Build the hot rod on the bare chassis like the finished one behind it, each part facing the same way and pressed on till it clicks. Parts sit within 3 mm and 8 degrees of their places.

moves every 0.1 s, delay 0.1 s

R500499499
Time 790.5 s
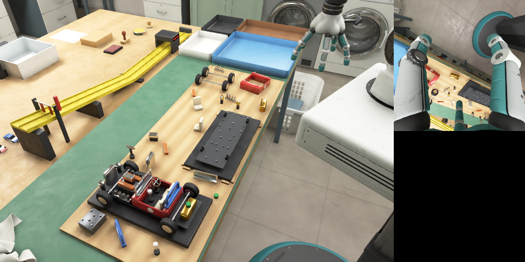C541 R605623492500600500424500435158t500410647i585472647m553573647r447573647l415472647e605485423

Ri502499499l498499499
Ri510497495l490497495
Ri519494489l481494489
Ri518494489l482494489
Ri516495489l484495489
Ri512496491l488496491
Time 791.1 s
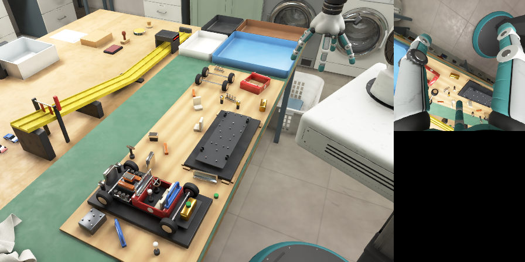C541 R605623492500600500424500435158t500410647i605466635m553573647r447573647l395466635e605485423

hold
hold
hold
B503495500
B510485500
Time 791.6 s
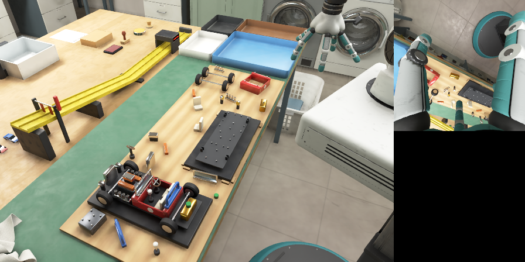C541 R605623492501600500424501435158t500410647i613463629m553573647r447573647l387463629e605485424

B518474500
B521469500
B517474500
B508487500
hold
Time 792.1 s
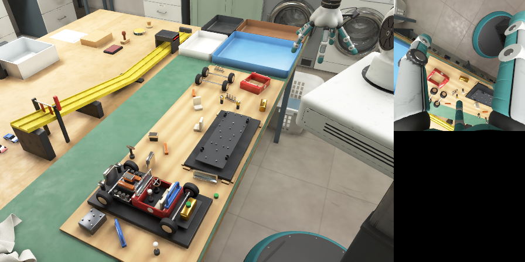C541 R609623508500600500424500435158t500410647i613463629m553573647r447573647l387463629e609485437

R499496492
hold
hold
hold
hold
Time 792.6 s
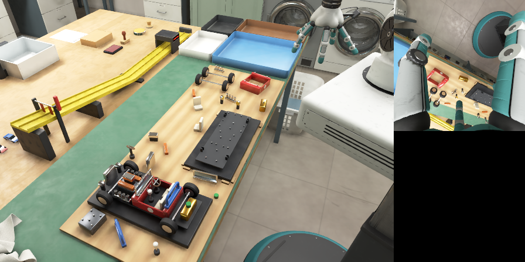C541 R609623506500600500424500435158t500410647i613463629m553573647r447573647l387463629e609485438

hold
hold
R499495498500499500500t500503500m498498500r502498500
R495491498500497500500t500507500m496495500r504495500
R485490497500492499500t500510500m494493500r505493500
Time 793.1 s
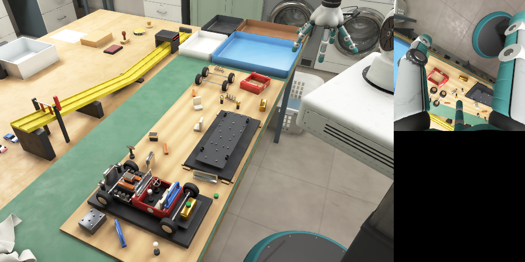C541 R608622507500600500425500434158t500412647i613463629m552571647r448571647l387463629e609485437

R474493495501485499500t500510500m494492500r506492500
R461496492501478499500t500509500m494491500r506491500
R452498490501474498500t500507500m494491500r506491500
R447499490500471498500t500505500m494491500r506491500
R446499490500469498500t500505500m494491500r506491500
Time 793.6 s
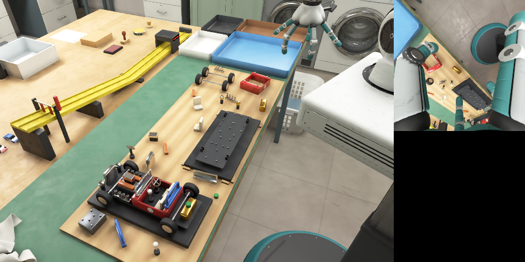C541 R586619503504600502459503409126t500427647i613463629m541557647r458557647l387463629e600483433

R445500490500469498500t500506500m494491500r507491500
R445500490500470498500t500507500m493491500r507491500
R445500490499470498500t500508500m493491500r507491500
R446500490499470498500t500508500m493491500r507491500
R450500490499472498500t500508500m493491500r507491500
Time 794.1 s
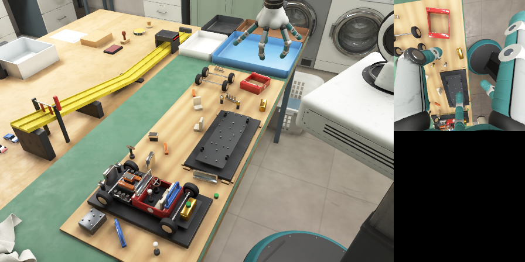C541 R556619497507600504516503401097t500438647i613463629m532544647r468544647l387463629e587485432

R456500492499474498500t500508500m493491500r507491500
R465502494499480499500t500508500m493490500r507490500
R475505495499486500500t500509500m493490500r507490500
R487506497499492500500t500510500m493490500r507490500
R496505499t500511500
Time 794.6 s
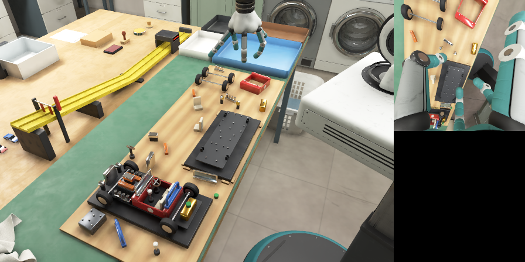C541 R539622494509599505548500412065t500451647i613463629m521530647r479530647l387463629e579489433

Rt500512499m496495499r504495499
Rt500512499m497496499r503496499
Rt500511500
Rt500502499m498497499r502497499
Rt500510496i498501502m493490496r507490496l502501502
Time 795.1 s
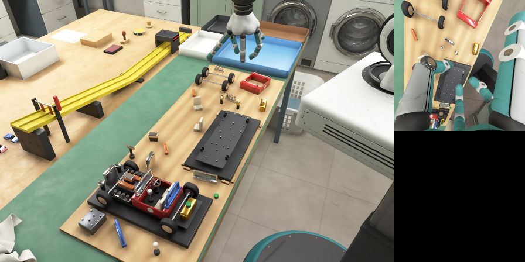C541 R539622494509599505548500412045t500467647i613463629m517524646r483524646l387463629e578489434

Rt500502500i500501500m500500501r500500501l500501500
Ri500500499m502502501r498502501l500500499
Rt500498501i501500499m502502501r498502501l499500499
Rt500501501i501499499m502502501r498502501l499499499
hold
R502499500
hold
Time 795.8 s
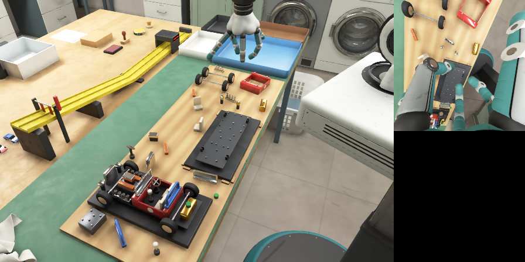C541 R539622494509599505548500412041t500471647i613463629m517523647r483523647l387463629e578489434

R502499499
R502499499
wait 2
R501500500
R501504500e500506500
R502511500e500512500
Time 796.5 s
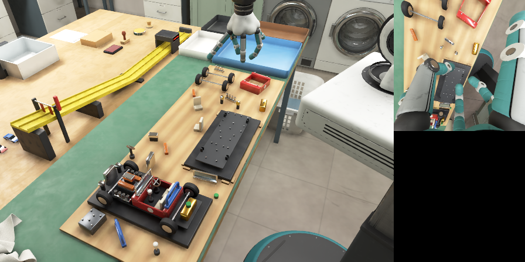C541 R539623494509599505548501412041t500471647i613463629m517523647r483523647l387463629e578490434

R502517499e500518500
R501521499e499521501
R501526500e498524503
R501524500e499523502
R502522500e500522501
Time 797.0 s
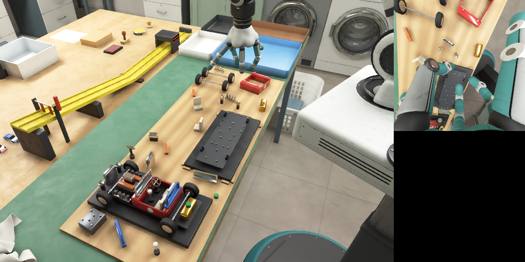C541 R539636494509599505548500412041t500471647i613463629m517523647r483523647l387463629e578501434

R501520499e500521500
R501520499e500521500
R501520500e500521500
R502520500e500521500
R501520500e500521500
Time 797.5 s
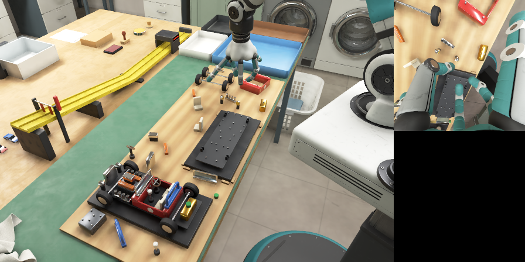C541 R539647494509599505548500412041t500471647i613463629m517523647r483523647l387463629e578513434

R501519500e500521500
R501518500e500520500
R501519500e500520500
R501519500e500520500
R501519499e500520500
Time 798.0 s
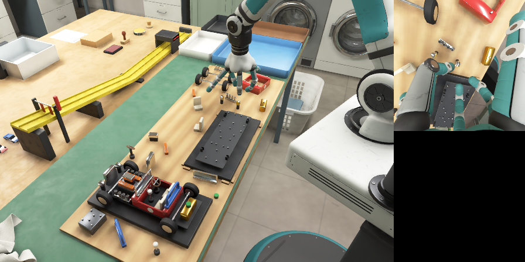C541 R539658494509599505548500412041t500471647i613463629m517523647r483523647l387463629e578524434

R501518499e500520500
R502516500e501519498
R502510500e502515497
hold
hold
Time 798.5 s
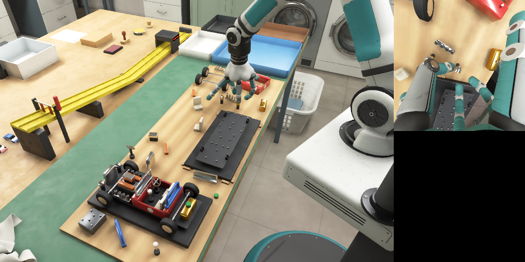C541 R539665494509599505548500412041t500471647i613463629m517523647r483523647l387463629e579532433

hold
hold
hold
R501498500500502500500
R501497500500504500500
R501500500500505500500
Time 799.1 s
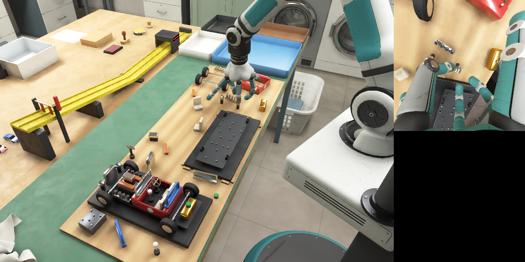C541 R539664494509599505546500411041t500471647i613463629m517523647r483523647l387463629e579532433

R501504501500505500500
R501505501500503500500
R501503500
R501501499
hold
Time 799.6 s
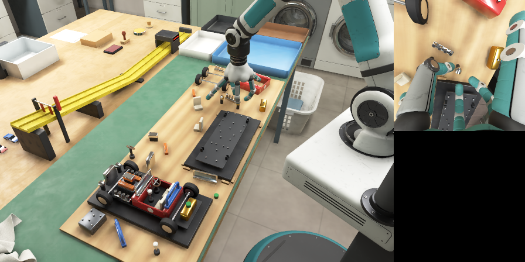C541 R539666495509599504541500409041t500471647i613463629m517523647r483523647l387463629e578533434

hold
hold
hold
R501506500t500504500m497497500r503497500
R501512500t500505500m497496500r503496500
R502514499t500505500m496495500r504495500
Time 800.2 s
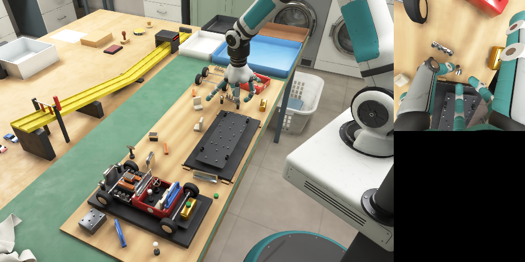C541 R539668494509599505541500409038t500473647i613463629m516522647r484522647l387463629e577533435

R502512499t500505500m497495500r503495500
R502510500t500505500m496495500r504495500
R501509500t500505500m496495500r504495500
R501508499t500505500m496495500r504495500
R501507499t500505500m496495499r504495499
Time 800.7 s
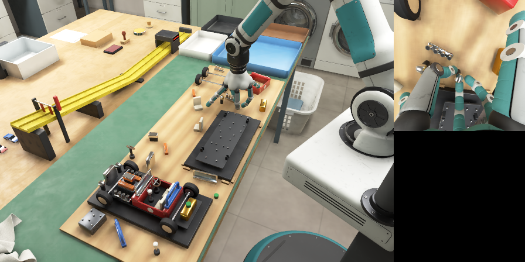C541 R539675494509599504541500409020t500482647i613463629m510514647r490514647l387463629e575536438

R501506500t500505500m496495499r504495499
R501506500t500505500m496495500r504495500
Rt500505500m497496500r503496500
Rt500501500m499499500r503495500
Rt500506496i498501502m496495496r503495496l502501502
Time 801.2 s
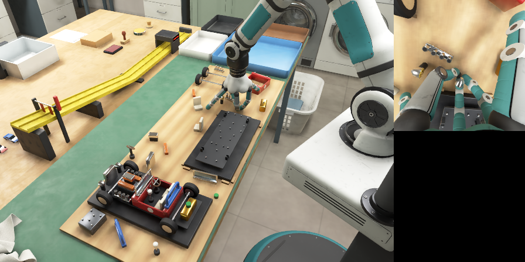C541 R539677494509599505541500409009t500487648i613463629m507510648r493510648l387463629e574538440

Rt500512492i495502505m493490492r507491492l505502505
Rt500515491i494502505m492489492r508490491l506502505
Rt500512493i494502505m494492494r506492494l506502505
Ri494502505m494492494l506502505
Ri494502505l506502505
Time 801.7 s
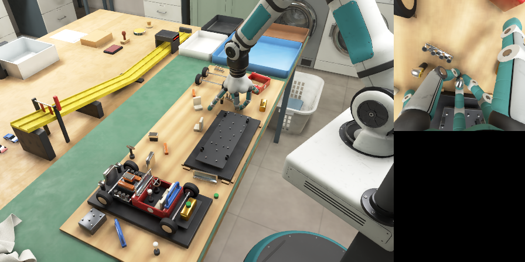C541 R539678494509599505541500409007t500488646i606466635m507509646r494509646l394466635e574538440

R501498500t500512493i494502505m493491494r506491494l506502505
R501493500i494502504l506502504
R501485499500501500500t500513492i497501502m493490493r506491493l503501502
R501476499500502500500r507490493
R501469499500504500500i497501501l503501501
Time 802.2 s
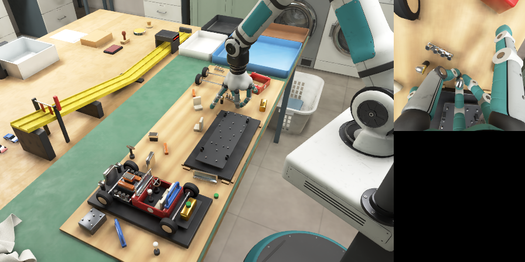C541 R539672494509599505540501408006t500488646i599468640m506509646r494509646l401468640e576535437

R500465497501511501500m492490493
R499465495501520502500t500514492i497501502l503501502
R498475493502530503500t500515491i495502503m492489492r508489492l505502503
R496487492502538504500m491488491
R495495492501542504500i497501501r508488491l503501501
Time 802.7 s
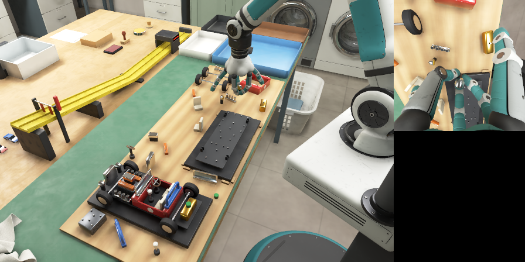C541 R538658491507600504497504400006t500488646i593470644m506509646r494509646l407470644e582528429

R495498492501543503500i498500500l502500500
R496499491500543503500i498500501l502500501
R496499491500542503500
R496499491500542503500
R496500491500543503500
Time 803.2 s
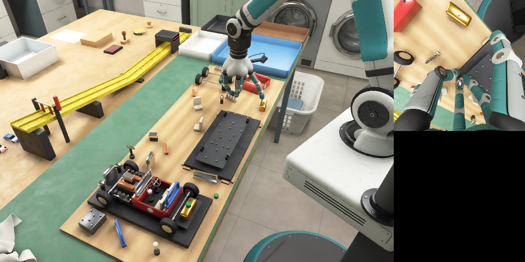C541 R535657487503600501431503427006t500488646i590470645m506509646r494509646l410470645e582528428

R496499491499543503500
R496499492499543503500
R496499491498543502500
R496499491498543502500
R496499491498543502500
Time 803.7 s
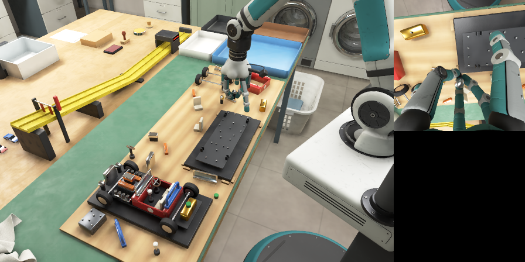C541 R532657482499600498400499500006t500488646i590470645m506509646r494508646l410470645e582527426

R496499491497543502500
R496499491496542502500
R496499492496541501500
R497502493497536501500
R498507494498528501500
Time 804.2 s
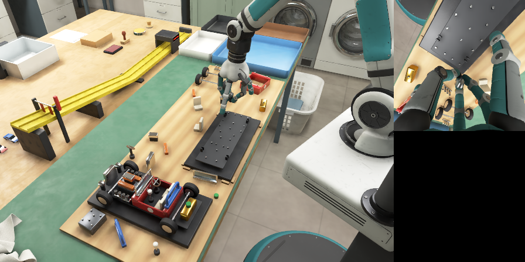C541 R528657477494600496434499575006t500488646i590470645m506509646r494509646l410470645e583526424

R500514496498516500500
R501519499499506500500
R501516500
R501509500
hold
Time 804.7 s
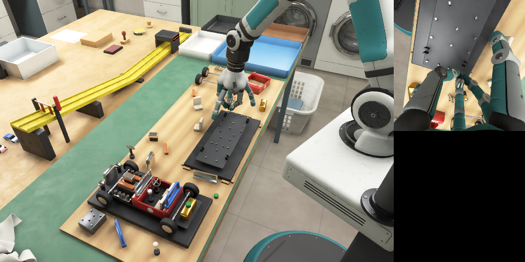C541 R528665476493600495445500584006t500488646i590470645m506509646r494508646l410470645e579529427

R502500500
hold
hold
hold
R501501501500502500500
R501504503500503500500
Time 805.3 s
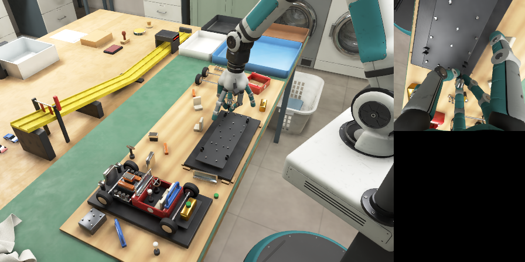C541 R528666477493600495446500584006t500488646i590470645m506509646r494508646l410470645e579529428

R501505503
R501505501
R501505500
R501505499r508489492
R501506499
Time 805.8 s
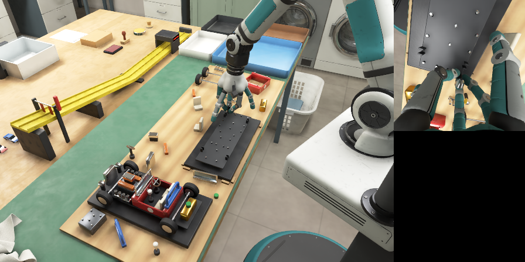C541 R528668477493600495447500585006t500488646i590470645m506509646r494508646l410470645e578530429

R501508499
R502508499
R502508499
R501508499500500500500
hold
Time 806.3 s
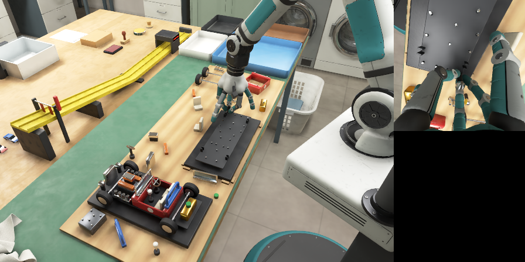C541 R528669478493600496447500585006t500489645i590470645m506510646r494509646l410470645e578531430

hold
hold
R501500498
R501495498
R501493499m493487491r508487491
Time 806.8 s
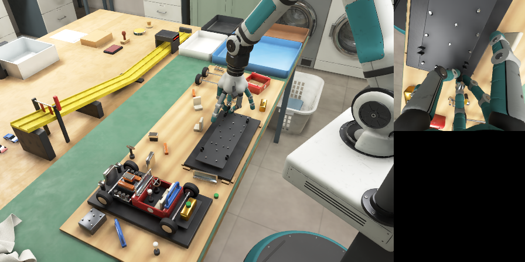C541 R528669477493600495447500585006t500489646i590470645m506509646r494509646l410470645e578530429

R501492500
Rt500515490r507488492
R502498499
hold
hold
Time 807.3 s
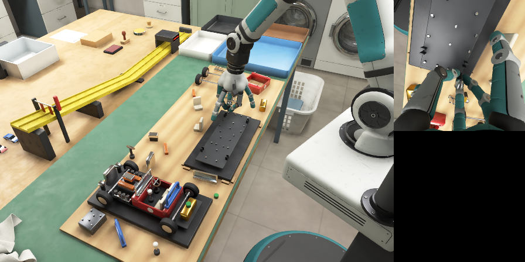C541 R528667477493600496447500585006t500488646i590470645m507509646r495508646l410470645e579529428

hold
R501502499501508499500
R500504499502514498500
R500506499501510498500
R501507499
R501507499m492488492r505489493
